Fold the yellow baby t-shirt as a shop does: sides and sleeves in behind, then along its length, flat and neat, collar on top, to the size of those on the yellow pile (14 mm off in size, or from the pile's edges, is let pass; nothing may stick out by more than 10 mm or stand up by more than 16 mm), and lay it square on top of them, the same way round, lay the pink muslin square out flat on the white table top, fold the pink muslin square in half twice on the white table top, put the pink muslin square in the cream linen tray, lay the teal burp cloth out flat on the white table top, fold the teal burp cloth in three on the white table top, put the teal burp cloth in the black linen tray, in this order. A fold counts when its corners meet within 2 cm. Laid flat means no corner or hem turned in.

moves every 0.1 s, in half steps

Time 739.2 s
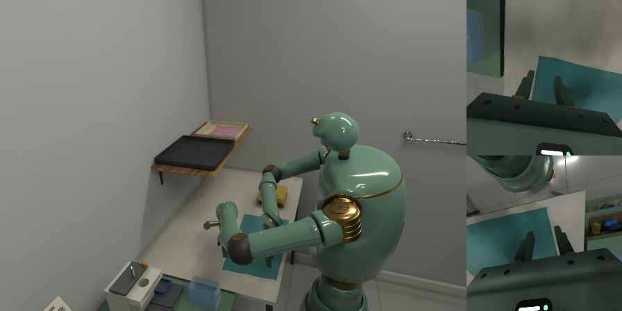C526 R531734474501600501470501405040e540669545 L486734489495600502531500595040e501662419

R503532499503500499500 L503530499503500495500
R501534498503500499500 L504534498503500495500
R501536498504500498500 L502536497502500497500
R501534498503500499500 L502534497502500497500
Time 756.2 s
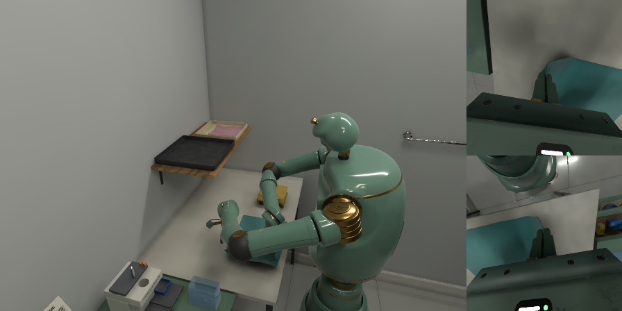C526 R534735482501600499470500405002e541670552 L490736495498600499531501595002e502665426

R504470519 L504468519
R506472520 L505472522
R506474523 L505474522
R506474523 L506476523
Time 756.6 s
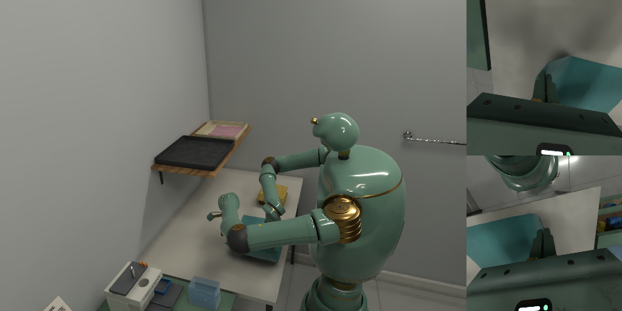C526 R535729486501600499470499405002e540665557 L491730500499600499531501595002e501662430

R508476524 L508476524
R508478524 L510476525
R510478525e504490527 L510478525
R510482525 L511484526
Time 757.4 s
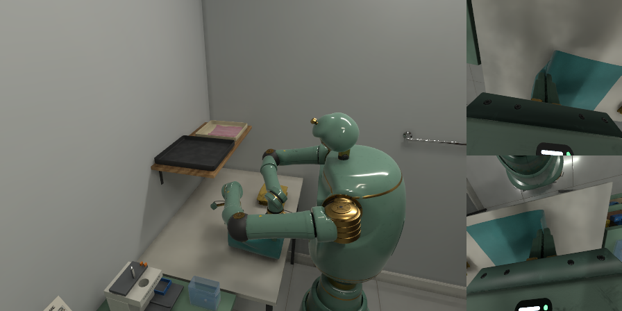C526 R538723498501600498470499405002e542660569 L494724511499600499531502595002e501658441

R511500531497500501500 L509500530496500502500
R511500531497500501500 L511500531496500502500
R510500528497500501500 L510502528496500502500
R509504527497500501500 L509504527
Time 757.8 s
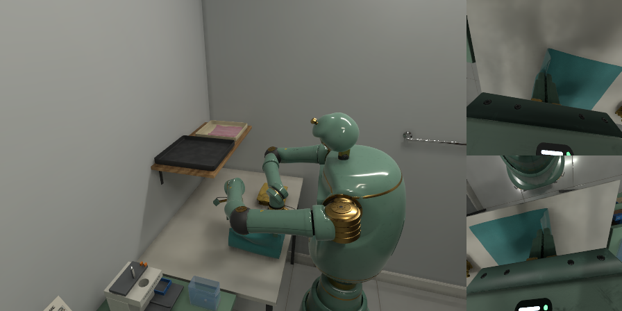C526 R540724504500600496470496405002e546661577 L496725518498600496531505595002e503658449

R509510527497500501500 L509508527497500501500
R509518527497500501500 L510516528
R509522527496500502500e527528532 L510522525496500502500
R510524525 L510524525
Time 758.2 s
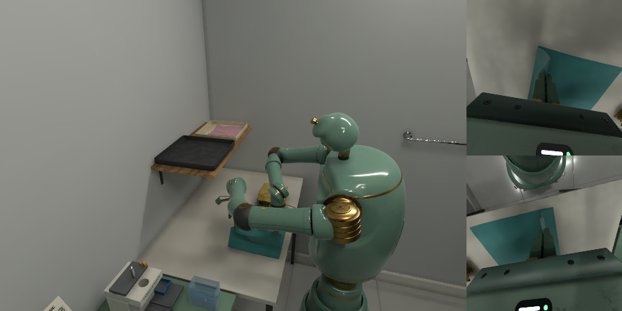C526 R542727509500600494470494405002e551665584 L498728523497600493531507595002e506660456

R509526523497500501500 L510524525
R506526523497500501500 L508526524499500502500
R508526524496500502500 L509526523496500502500
R508526524496500502500 L509526523
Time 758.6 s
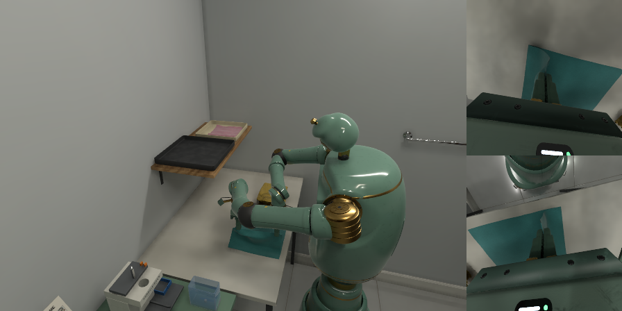C526 R543733514499600492470492405002e556669589 L500733528497600492531509595002e510664463

R509526523496500502500 L508526522496502502500
R508524517 L505522518
R506518513497500501500 L506516513499500502500
R503510507 L503510507
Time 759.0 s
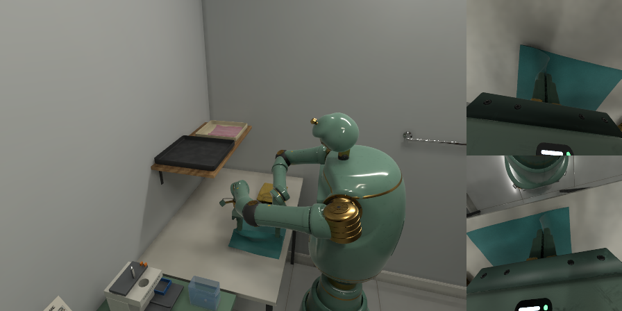C526 R545738519498599489470489405002e562673594 L501739532496599490531511594002e515667469

R501502503
hold
hold
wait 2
R499500497
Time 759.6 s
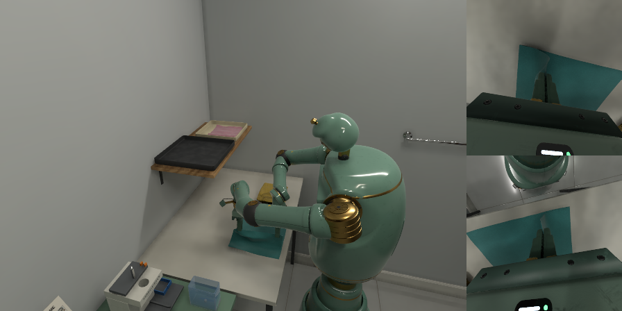C526 R545738519498599489470489405002e562673594 L501739533496599490531511594002e515667469

R499500494 L500498496 B500498500
R498498492 L498498492 B500496500
R499498490 L498500489 B500495500
R497500486 L497500486 B500493500
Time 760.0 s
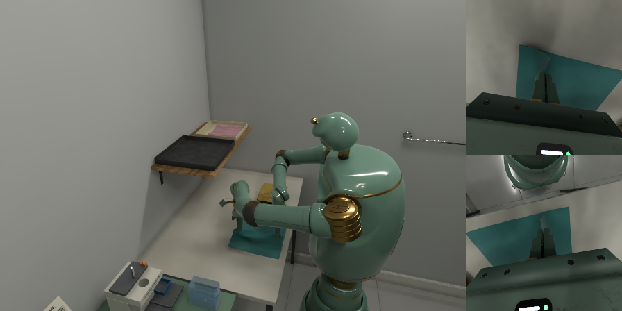C526 R545738519498599489470489405002e562674594 L501739533495599490531511594002e514667469

R495500482 L495498482 B500491500
R496498481 L496498481 B500490500
R494498480 L495500478e488492482 B500489500
R493500474 L493500474 B501487500
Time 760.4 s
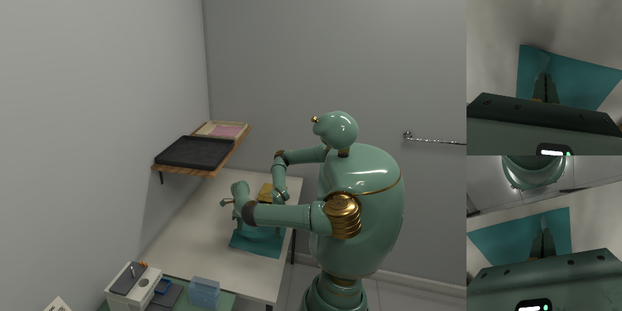C526 R545738519498599489470489405002e560674594 L501739532495599490531511594002e513666469

R494500472 L491498473 B501486500
R492500471 L491500473 B500485500
R491498470 L493500470 B500484500
R492498468 L493498467 B500484500
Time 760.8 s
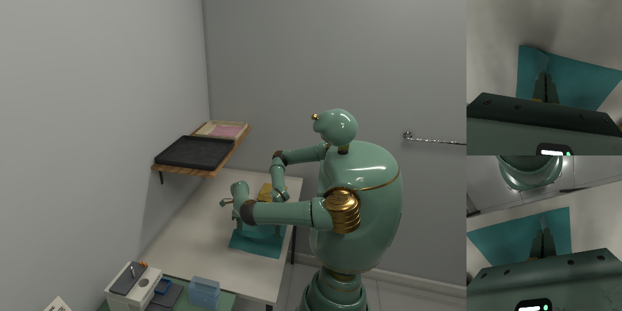C526 R545738519498599489470489405002e558674595 L501739532495599490531511594002e512666469

R492498468 L492498468 B500484500
R492498468 L490500467 B500483500
R492498468 L490500467 B501483500
R492500468 L492498468 B501484500
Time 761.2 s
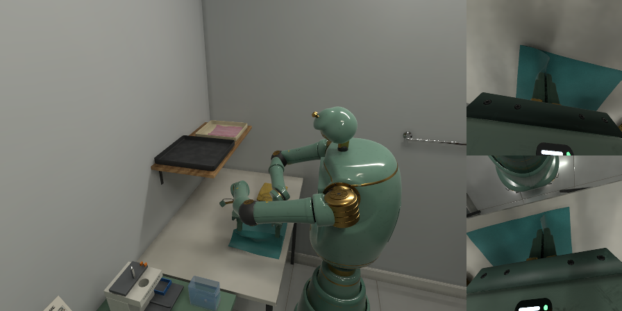C526 R545738519498599489470489405002e556675595 L501739532495599490531511594002e511665469

R490500467e488510471 L492498468 B500484500
R492498468 L492500468 B500484500
R495498471 L494500472 B500485500
R493498474 L493498474 B500486499
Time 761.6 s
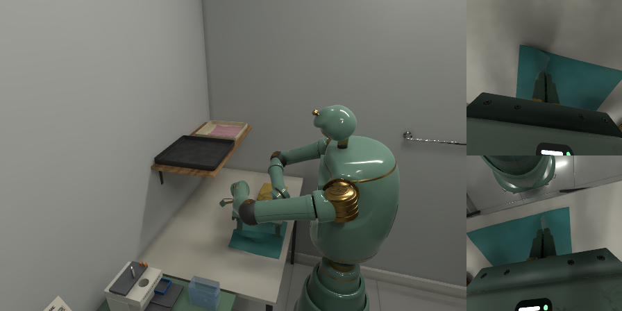C526 R545738519498599489470489405002e555676595 L501739532495599490531511594002e511665469

R493500474 L495498475 B500487499
R494500477 L494500477 B501488500
R494500480 L494500480 B501489500
R495498482 L495500482 B500491500
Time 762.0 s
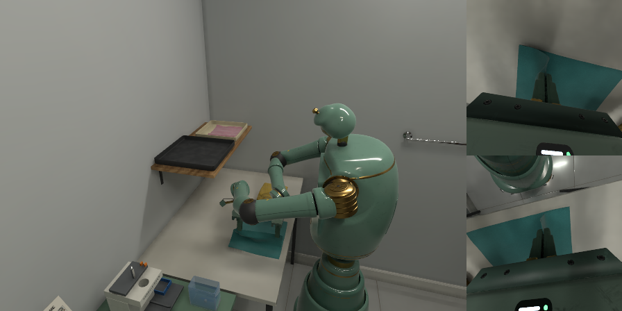C526 R545738519498599489470489405002e555676596 L501739533496599490531511594002e511665469

R497498486 L497498486 B500493500
R498498489 L499498487 B500494500
R498500492 L498500492 B500496500
R500500496 B500498500
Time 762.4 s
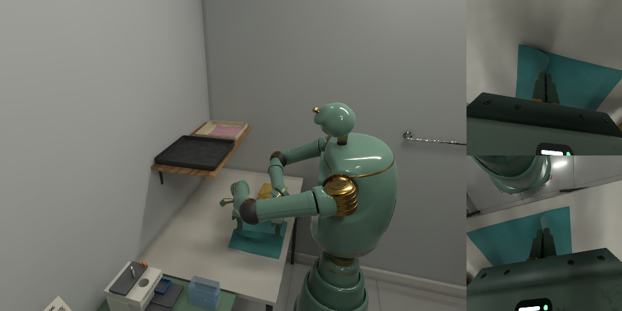C526 R545738519498599489470489405002e555676596 L501739533496599490531511594002e512665469

hold
hold
hold
hold
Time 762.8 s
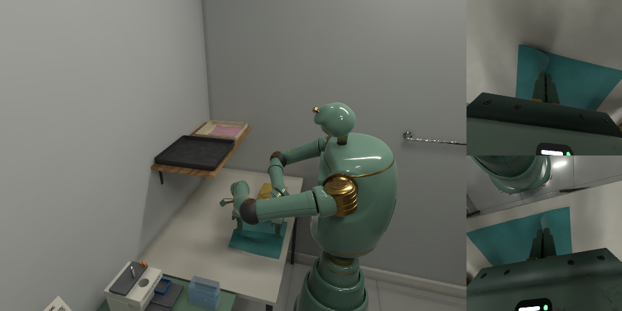C526 R545738519498599489470489405002e555676596 L501739533496599490531511594002e512665470

R502506504496500502500 L501506506496500502500
R503514509493500503500 L501512510493500503500
R505518515489500502500 L501516513490500505500
R504520517488500504500 L501518513488500507500
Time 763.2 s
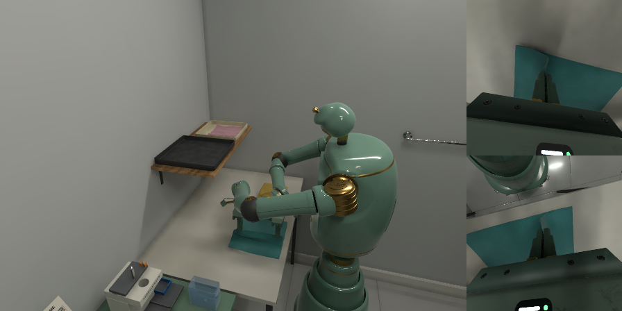C526 R545741521496599483470483406002e558679600 L501742535493599484531517594002e513666474

R505522515488500504500 L500520514488500507500
R506522513488500504500 L502518516490500505500
R506520513488500504500 L501516513490500505500
R506518513490500505500 L502514511491500506500
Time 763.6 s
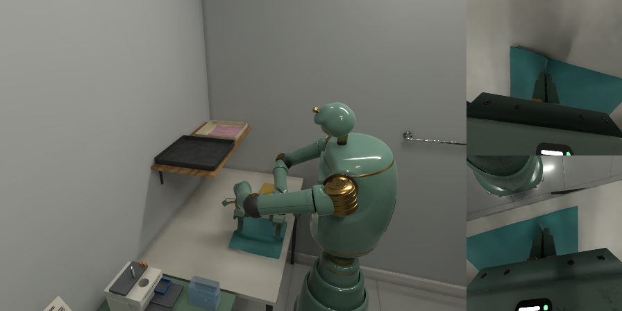C526 R546746524494597476471475408002e564685607 L501745537490597477530525592002e516668483

R504516512491500503500 L502514511491500506500
R502514511491500503500 L502514511491500506500
R503512509491500503500 L502512511492500505500
R503512509492500502500 L503510509493500503500
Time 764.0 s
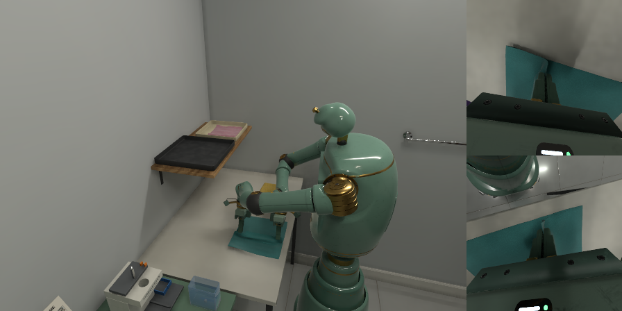C526 R547749526491595469472468410002e570688612 L502749540486595471529532590002e519670489

R503512509494500501500 L505510508495500504500
R503510507 L503510507496502502500
R504508505497500501500 L501510506
R504506505 L501508506499500502500
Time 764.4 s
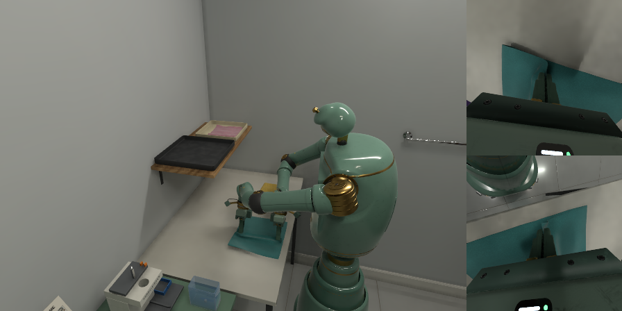C526 R547751528491594466472465411002e573689614 L502751542485594468529535589002e521672493

hold
hold
hold
R500500500500500500514 L502498501498500499515
